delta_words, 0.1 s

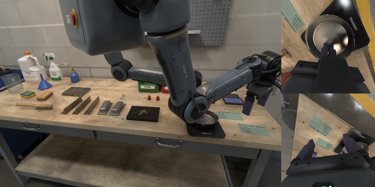R 473 383 589, 7 99 13, -88 12 -46, 94. L 279 474 682, 26 96 8, -78 26 -58, 8. Base. Camera 534, -2 44 90, 100 5 0

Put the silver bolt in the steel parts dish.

R right 0 L down 6 close 8
